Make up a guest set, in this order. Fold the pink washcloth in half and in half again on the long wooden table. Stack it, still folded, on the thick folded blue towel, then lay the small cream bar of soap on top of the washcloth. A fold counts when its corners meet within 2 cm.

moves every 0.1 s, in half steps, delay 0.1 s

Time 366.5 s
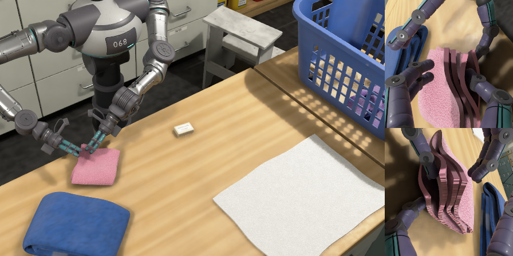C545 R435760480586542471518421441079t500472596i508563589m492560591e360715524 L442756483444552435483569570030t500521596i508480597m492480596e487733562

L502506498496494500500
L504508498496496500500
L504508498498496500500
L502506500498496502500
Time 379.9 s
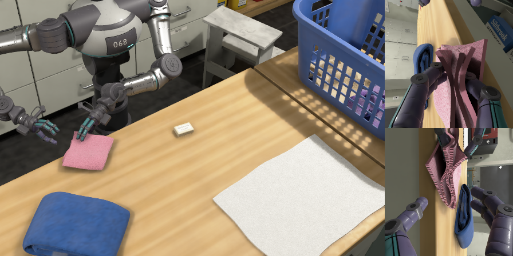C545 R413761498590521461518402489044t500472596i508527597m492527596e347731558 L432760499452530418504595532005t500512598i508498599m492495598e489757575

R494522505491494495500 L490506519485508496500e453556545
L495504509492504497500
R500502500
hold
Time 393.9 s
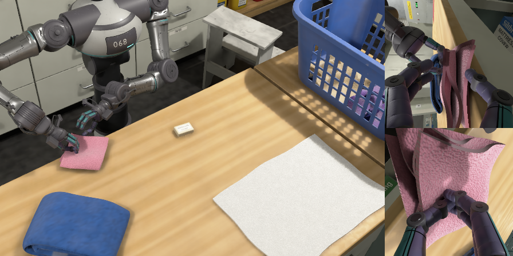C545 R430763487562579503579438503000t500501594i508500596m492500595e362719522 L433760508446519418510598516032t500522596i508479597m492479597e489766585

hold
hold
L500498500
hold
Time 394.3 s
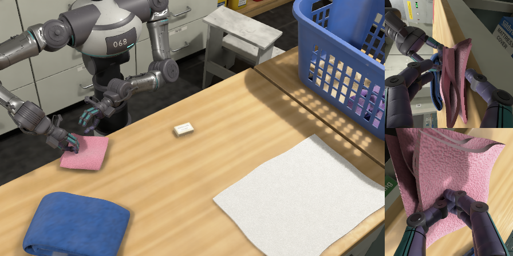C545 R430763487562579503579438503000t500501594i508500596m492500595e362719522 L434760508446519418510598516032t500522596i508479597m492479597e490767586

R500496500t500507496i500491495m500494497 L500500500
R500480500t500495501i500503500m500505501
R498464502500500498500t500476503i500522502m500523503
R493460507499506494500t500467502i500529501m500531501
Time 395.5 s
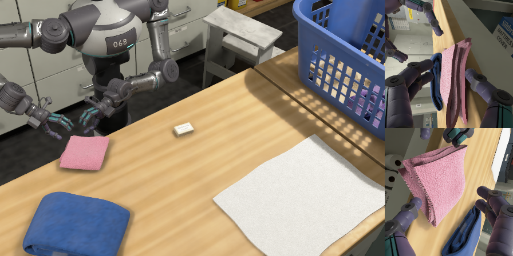C545 R420752496581555478553416486056t500466596i508533597m492533597e350708543 L434760508446519418510598516032t500522596i508479597m492479597e490767586

R477508525491524475500
R479510524491524475500
R483514526491522473500
R485520526489522473500
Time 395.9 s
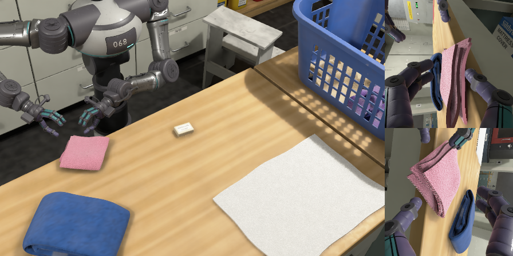C545 R416754501584537460533407485056t500466596i508533597m492533597e346718557 L434760508446519418510598516032t500522596i508479597m492479597e490767586

R489528525489522475500
R495538525488522479500
R500538522488520483500
R503524514
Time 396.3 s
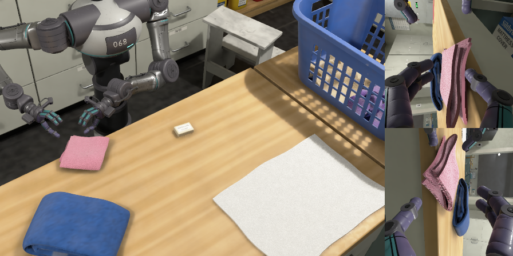C545 R415761506580518443514402490056t500466596i508533597m492533597e349736573 L434760508446519418510598516032t500522596i508479597m492479597e490767586

hold
R500502500500500500500
hold
hold
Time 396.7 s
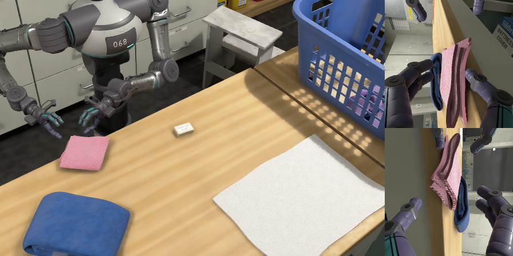C545 R415762506580517443514401490056t500466596i508533597m492533597e350738575 L434760508446519418510598516032t500522596i508479597m492479597e490767586

R502502502493502511500t500498500i500502500m500503500 L502500504
R504506502484506522500t500497500i500503500 L505500508
R508508501479506526500 L507498509
R510510499479506526500 L507498509
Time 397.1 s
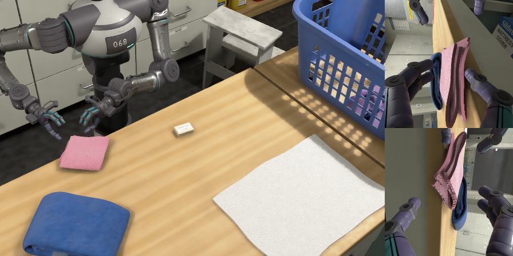C545 R416763506575522438529404501061t500463596i508536597m492536597e350737574 L435760510446519418510598516032t500522596i508479597m492479597e491767587

R512510497479506526500 L507500509
R516510496479506526500 L505500510
R521508492479504524500 L505500510
R527506485480502520500e499508452 L505500510
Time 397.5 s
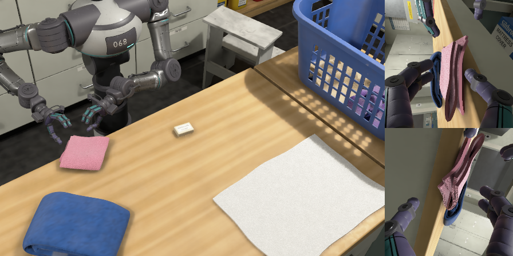C545 R419765505569525432544411513062t500463596i508536597m492536597e348736567 L436760512446519418510598516032t500522596i508479597m492479597e492768589

R528504481484500516500e503514451 L507500507
R526502481489500509500e505512453 L505500508
R524500481494500505500 L505498508e499506510
R522500483 L505500508e495508513
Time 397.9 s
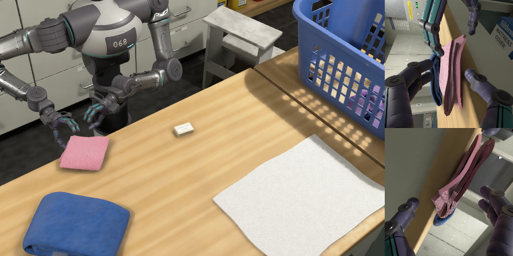C545 R425766501567524430551417520062t500463596i508536597m492536597e349739557 L437760513446519418510598516032t500522596i508479597m492479597e492769591

R520500484 L505500508e497508512
R517498486498500500500 L505500508e497506510
R509498493 Le499504506
hold
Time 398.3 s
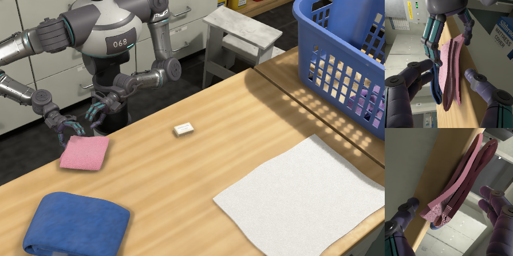C545 R428766498567524430551417521062t500463596i508536597m492536597e351739551 L438760515446519418510598516032t500522596i508479597m492479597e492770593

R500500500
hold
Rt500502500i500499500m500498500
R500498500t500506500i500496500m500495500
Rt500505500
Ri500496500m500495500
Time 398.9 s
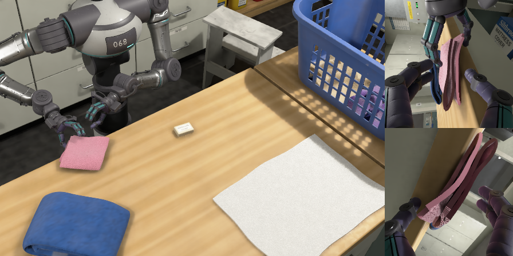C545 R428766498567524430551417521055t500467596i508533597m492532597e351739551 L438760515446519418510598516032t500522596i508479597m492479597e492770592

Ri500496500m500495500
Rt500501500i500496500m500495500
Rt500502500i500496500m500495500
Rt500503500i500495500m500495500
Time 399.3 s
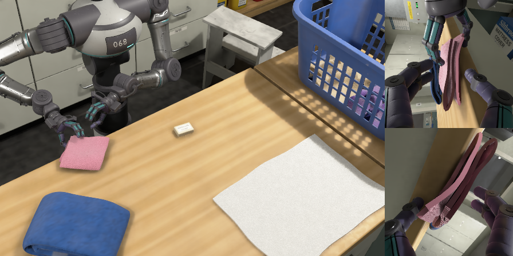C545 R428766498567524430551417521047t500469596i508529597m492526597e351739551 L438760515446519418510598516032t500522596i508479597m492479597e492770592

Rt500503500i500495500m500495500
Rt500503500i500495500m500495500
Rt500503500i500495500m500495500
Rt500504500i500495500m500495500
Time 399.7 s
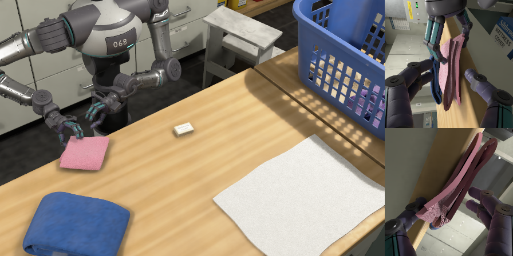C545 R428766498567524430551417521038t500473596i508523597m492520597e351739551 L438760515446519418510598516032t500522596i508479597m492479597e492770592

Rt500505500i500495500m500495500
Rt500505500i500495500m500495500
Rt500505500i500494500m500495500
Rt500505500i500494500m500495500
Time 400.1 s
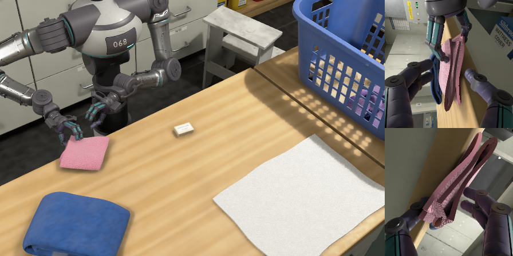C545 R428766498567524430551417521028t500478596i508519597m492515597e351739551 L438760515446519418510598516032t500522596i508479597m492479597e492770592

Rt500506500i500494500m500495500
Rt500506500i500494500m500495500
Rt500506500i500493499m500495500
Rt500506500i500492499m500495500
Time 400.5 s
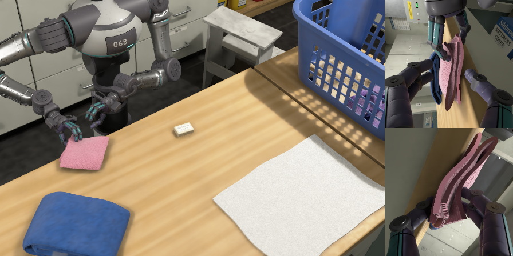C545 R428766498567524430551417521017t500484597i508514598m492510597e351739551 L438760515446519418510598516032t500522596i508479597m492479597e492770592

Rt500507500i500492499m500494500
Rt500507499i500492499m500493499
Rt500508499i500491499m500492499
Rt500503498i500490498m500491498
Ri500495498m500491498
Rt500508497i500492497m500493497
Rt500517493i500486494m500489494
Rt500524489i500481491m500484491
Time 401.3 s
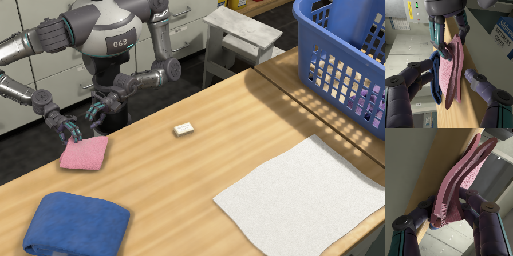C545 R428766498567523430551417521012t500486597i508511598m492506598e351739551 L438760515446519418510598516032t500522596i508479597m492479597e492770592

Rt500524488i500480490m500482490
R500500498
hold
R498500498
R498498498
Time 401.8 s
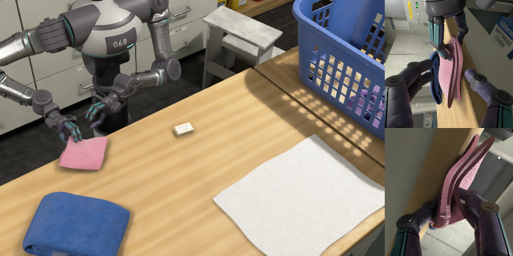C545 R428765498567523430551417521008t500490596i508510598m492507598e351739551 L438760515446519418510598516032t500522596i508479597m492479597e492770592

hold
R500500498
R500500498
R500498498
hold
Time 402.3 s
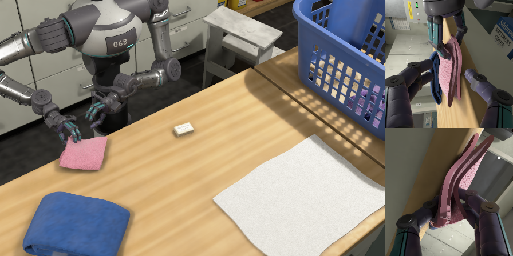C545 R427765498567523430551417521008t500490596i508510598m492507598e351739550 L438760515446519418510598516032t500522596i508479597m492479597e492770592

hold
R500498500
hold
hold
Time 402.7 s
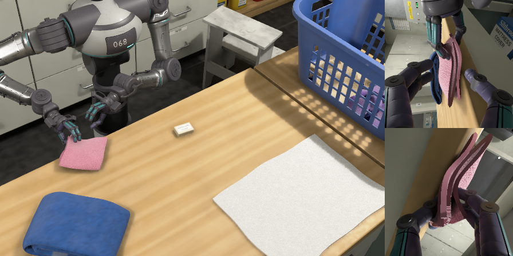C545 R427765498567524430551417521007t500490596i508510598m492507598e350738550 L438760515446519418510598516032t500522596i508479597m492479597e492770592

hold
R500498500
hold
R500498500
hold
R500498500
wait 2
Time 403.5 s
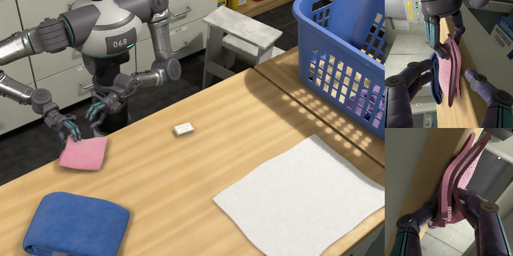C545 R428764498567524430551417521007t500490596i508510598m492507598e350738550 L438760515446519418510598516032t500522596i508479597m492479597e492770592

hold
hold
R500492500511502493500
R500486500522502483500
R500488498526502479500
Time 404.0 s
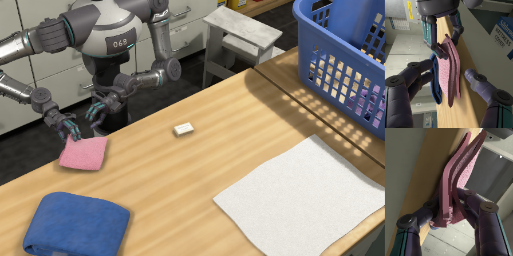C545 R428762498568526432545411512006t500490596i508509597m492507598e350736549 L438760515446519418510598516032t500522596i508479597m492479597e492770592

R502492498526504477500
R504496496524504477500
R506498495521502476500
R506500495521502476500i500483492
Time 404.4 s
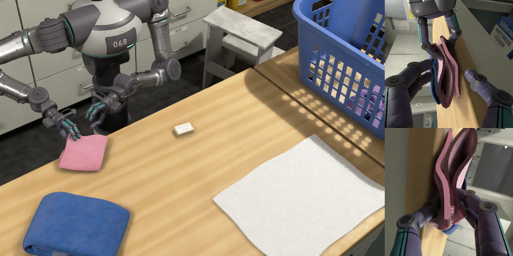C545 R428762497571526434531405497006t500490596i508508597m492507598e350736550 L438760515446519418510598516032t500522596i508479597m492479597e492770592

R504502496521504476500
R502508498516504482500
R500512500509504489500
R500512502503502494500
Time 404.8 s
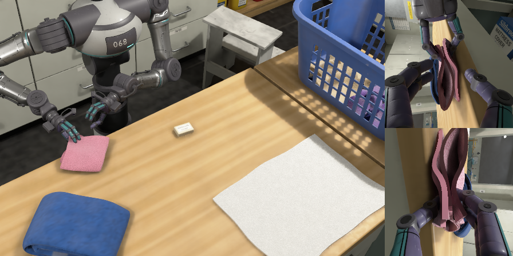C545 R429763496572524435518403485006t500490596i508507597m492507598e351740551 L438760515446519418510598516032t500522596i508479597m492479597e492770592

R498512502500502496500
hold
hold
hold
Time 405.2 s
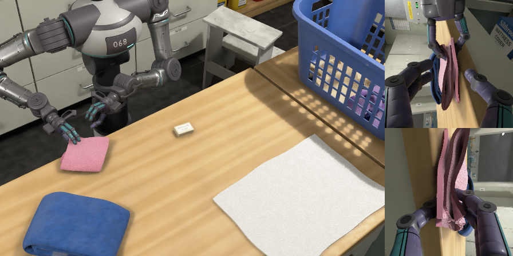C545 R428765497572522434517402485007t500490596i508507597m492507598e352743553 L438760515446519418510598516032t500522596i508479597m492479597e492770592

Rt500517491i500487493m500485492
Rt500503497i500500498m500499497
Rt500487500i500516500m500516499
Rt500482500i500520500m500520499
Rt500483500i500520500m500520499
Rt500490499i500511499m500511499
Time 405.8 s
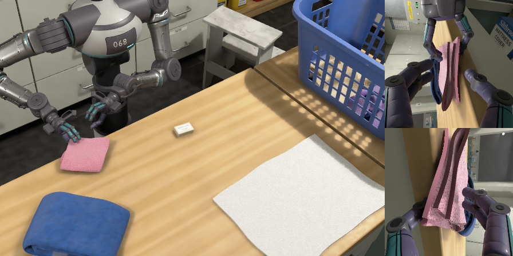C545 R428765497572522434517403485040t500474596i508525597m492525597e352743553 L438760515446519418510598516032t500522596i508479597m492479597e492770592

Rt500497500i500504500m500504500
hold
Rt500501500i500499500
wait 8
R500500502
R500502502
hold
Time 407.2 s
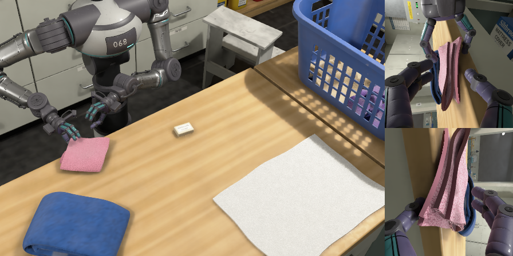C545 R428765497572522434517403485046t500471596i508528597m492529597e352743554 L438760515446519418510598516032t500522596i508479597m492479597e492770592

hold
R498500502
hold
hold
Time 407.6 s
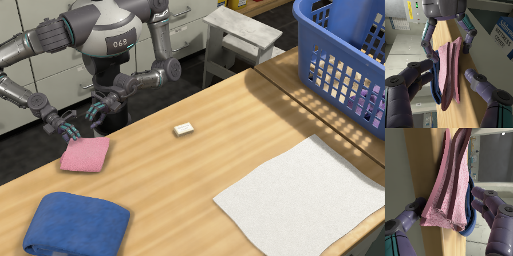C545 R428765497572522434517403485046t500471596i508528597m492529597e351743554 L438760515446519418510598516032t500522596i508479597m492479597e492770592

R500500500
hold
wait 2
R498500500505496510500
R496498500510492519500
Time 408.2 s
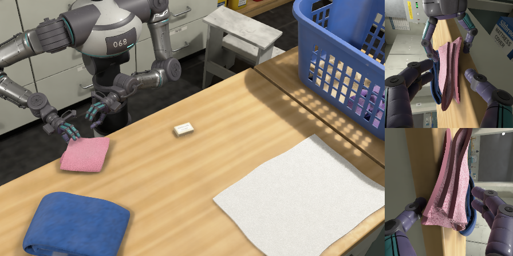C545 R428765497572525436519403484046t500471596i508528597m492529597e351741552 L438760515446519418510598516032t500522596i508479597m492479597e492770592

R498498498513492523500
R500498498513490523500
R500498498513490523500
R500498498512490521500
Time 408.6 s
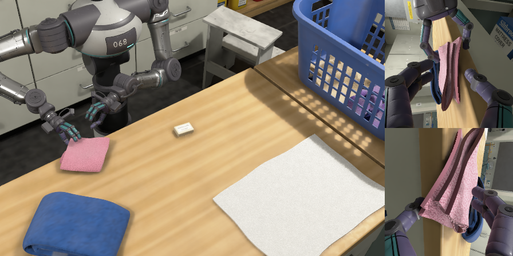C545 R427765497571543444537410477046t500471596i508528597m492529597e350726542 L438760515446519418510598516032t500522596i508479597m492479597e492770592

R500498500507492513500
hold
R500498500500500500500
hold
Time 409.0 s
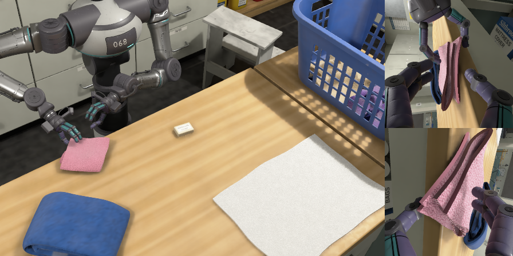C545 R428765497570549448542413476046t500471596i508528597m492529597e351722539 L438760515446519418510598516032t500522596i508479597m492479597e492770592

Rt500502500i500498500m500498500
Rt500505500i500495500m500495500
R500498500i500495500
Rt500505500i500495500m500495500
R500498500t500505500i500495500m500495500
R500496500t500505500i500495500m500495500
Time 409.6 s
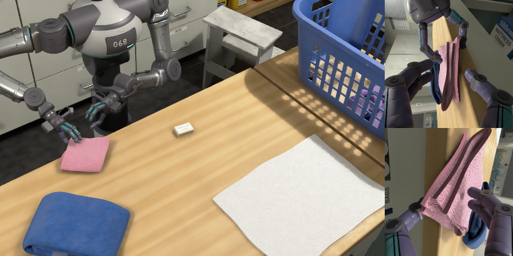C545 R428765497570549448542413476034t500477596i508522597m492523597e351722539 L438760515446519418510598516032t500522596i508479597m492479597e492770592

Rt500505500i500495500m500495500
R500496500t500505500i500495500m500495500
Rt500505500i500495500m500494500
Rt500505500i500495500m500494500
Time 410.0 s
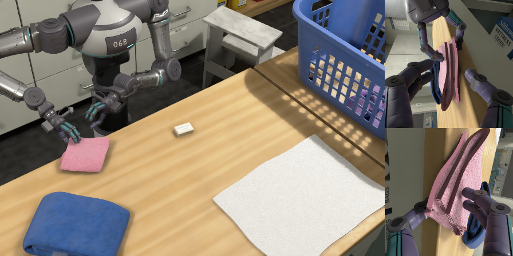C545 R428764497570548448542413476024t500483596i508517597m492518597e351721539 L438760515446519418510598516032t500522596i508479597m492479597e492770592

R502498500t500505500i500495500m500494500
R502496500t500505500i500495500m500494500
Rt500505500i500494500m500494500
R500496500t500506500i500494500m500493499
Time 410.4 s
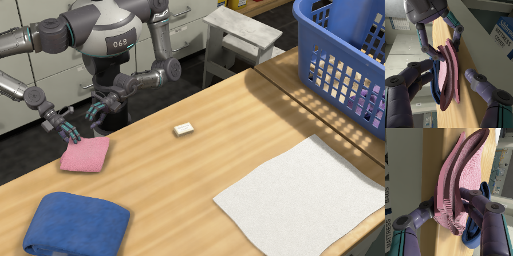C545 R428764497570549448542413476015t500487596i508513597m492513598e351721539 L438760515446519418510598516032t500522596i508479597m492479597e492770592

Rt500506499i500493499m500492498
R500498500t500504499i500492499m500491499
R500498500t500502499i500491499
R500496500i500491498m500490498
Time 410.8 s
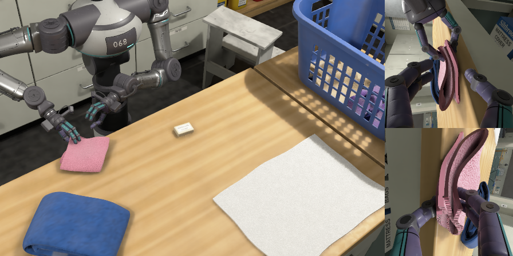C545 R428763497570548448542413476013t500487597i508510599m492510599e351721539 L438760515446519418510598516032t500522596i508479597m492479597e492770592

Ri500490498m500489498
Ri500490498m500489498
Ri500490498m500489498
Rt500509497i500492496m500491496
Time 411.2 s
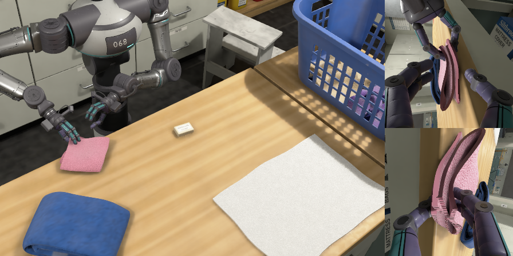C545 R428763497570548448542413476012t500483598i508506599m492506600e351720539 L438760515446519418510598516032t500522596i508479597m492479597e492770592

Rt500518493i500487493m500485492
Rt500525488i500482489m500480488
Rt500527485i500479487m500477486
hold
Ri500479488
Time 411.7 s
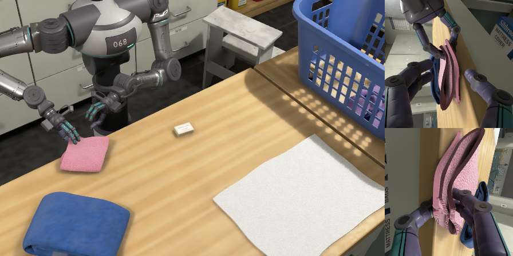C545 R428763497570548448542413476007t500487597i508505598m492506599e351720539 L438760515446519418510598516032t500522596i508479597m492479597e492770592

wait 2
R500490498495500487500 L517492512502504498500
R498480496487498473500 L535486522506506495500
R499476494487498469500 L547482527508506495500
R499476492489496473500t500523487 L549480529510506495500
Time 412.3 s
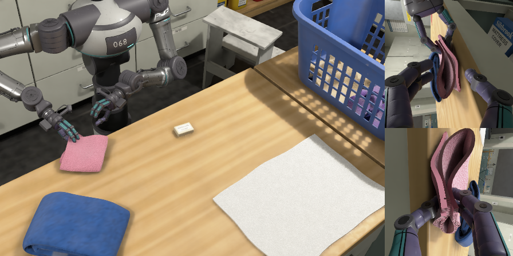C545 R428759495578531445526405483006t500489595i508506599m492506599e349727545 L445758519444524421514597520032t500522596i508479597m492479597e500768594

R499474492492494479500 L556478530509504493500
R499472492492494483500 L560474530511500491500
R501468490492494483500 L559470528511496491500e550474513
R501464488492494485500 L561466526511494491500e546472513
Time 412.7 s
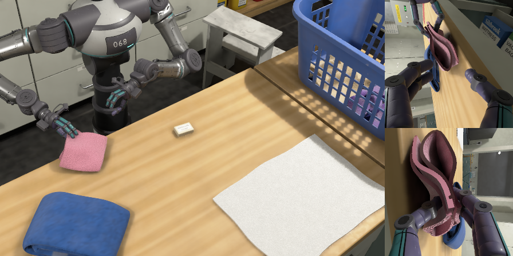C545 R428753494583519447515402489006t500489595i508506599m492506599e349732549 L456753525445532423519595526032t500522596i508479597m492479597e512762596

R500460486490492485500t500522488i500478487 L561464522513492491500e543466507
R500458482491492487500 L560462520515490490500e541462504
R501454476493494491500 L560462518517486490500
R503448472495496494500 L560462518517484490500e545446503
